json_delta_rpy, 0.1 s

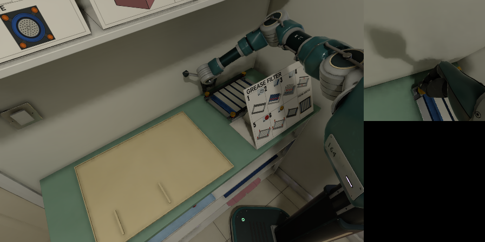R 370 -619 920, 1 0 -100, -21 -98 0, 0, tips 23 50 122, 17 49 124, 7 45 63, -10 43 56, -22 42 51. Base. Camera 416 225 1649, 8 -65 -76, -100 -4 -7

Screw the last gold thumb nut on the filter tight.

{"arm": {"position": {"x": 0.5, "y": -0.3, "z": -0.4}}}
